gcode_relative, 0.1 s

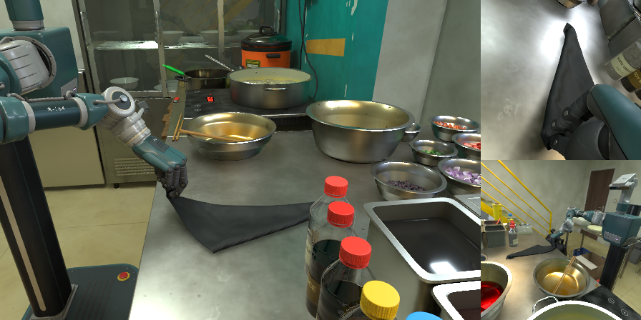R 397 -294 856, 1 1 -100, 96 -29 1, 0, tips 15 42 124, 25 50 126, 5 49 124, -10 41 58, -21 40 52. Camera 473 -988 1253, 10 90 -43, 99 -12 0

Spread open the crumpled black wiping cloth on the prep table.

G91 G1 X3.1 Y1.0 Z13.7
M100 (ring) -0.9 0.7 -0.7
